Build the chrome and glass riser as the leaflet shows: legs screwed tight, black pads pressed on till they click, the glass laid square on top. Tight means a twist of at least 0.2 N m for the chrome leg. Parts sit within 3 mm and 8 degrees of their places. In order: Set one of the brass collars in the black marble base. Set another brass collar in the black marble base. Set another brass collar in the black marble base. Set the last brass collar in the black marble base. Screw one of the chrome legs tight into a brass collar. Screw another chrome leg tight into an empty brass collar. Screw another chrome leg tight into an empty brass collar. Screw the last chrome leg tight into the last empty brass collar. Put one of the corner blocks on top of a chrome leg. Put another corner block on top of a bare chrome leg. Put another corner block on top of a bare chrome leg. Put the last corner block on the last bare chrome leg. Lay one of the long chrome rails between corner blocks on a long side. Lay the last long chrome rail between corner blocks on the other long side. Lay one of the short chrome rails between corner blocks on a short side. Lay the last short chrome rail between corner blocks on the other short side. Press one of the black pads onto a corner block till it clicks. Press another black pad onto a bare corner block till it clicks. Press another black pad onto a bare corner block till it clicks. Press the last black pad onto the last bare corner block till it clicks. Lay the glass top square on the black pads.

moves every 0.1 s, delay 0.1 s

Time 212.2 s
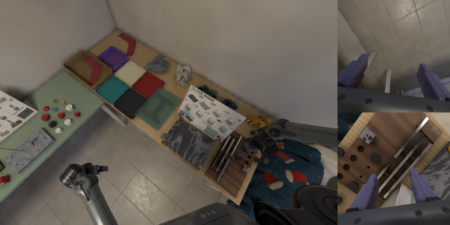C568 R621709264496598479407489466059e649575254 L397709239500600501405500469094e461651176 E483568

R531534463511471501500
R529535464511471502500
R528536467510473502500
R523536473509476501500
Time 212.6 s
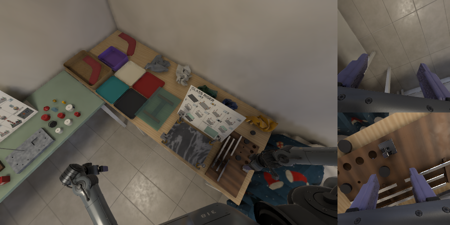C568 R632722249500600492427494432059e649579253 L397709239500600501405500469094e461651177 E483568

R514532484506485500500e490530507
R505525494
R500513501
hold
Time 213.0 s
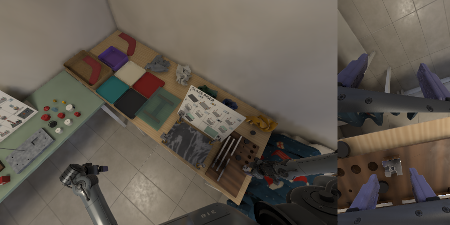C568 R637735243500600499440499420059e646591255 L397709239500600501405500469094e461651176 E483568

R501500500500500500500
hold
R500502500
R501509500
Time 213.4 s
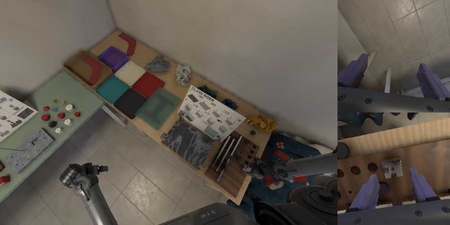C568 R638735243500600499440499420059e645592255 L397709239500600501405500469094e461651176 E483568

R502518501
R502521501
R502520500
R502517499
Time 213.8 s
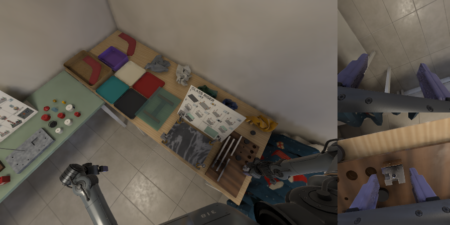C568 R638742244500600499440499420059e643598256 L397709239500600501405500469094e461651176 E483568

R501513499
R500507500
R500502500
hold
